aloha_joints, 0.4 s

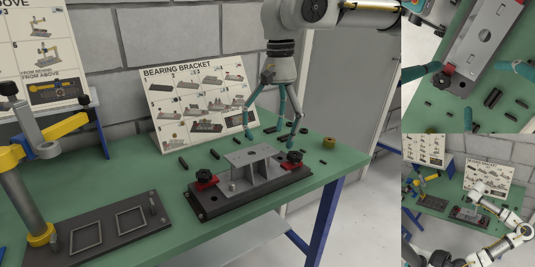R joints 100 48 -85 121 99 -96 75, 521 -153 940, -2 1 -100, 100 -2 -3, 98, tips 0 -56 200, 48 28 199, -48 28 199. Torso joints 280. Base. Camera 142 244 1225, 80 -39 -46, -47 -88 -6
[1.750, 0.831, -1.480, 2.107, 1.721, -1.671, 1.310, 0.56, 0.000, -0.056, 0.200, 0.048, 0.028, 0.199, -0.048, 0.028, 0.199, 0.280, 0.000, 0.000, 0.000]

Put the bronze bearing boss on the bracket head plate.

[1.690, 1.098, -1.482, 2.121, 1.645, -1.660, 1.035, 0.56, 0.000, -0.055, 0.200, 0.048, 0.028, 0.199, -0.048, 0.028, 0.199, 0.280, 0.000, 0.000, 0.000]
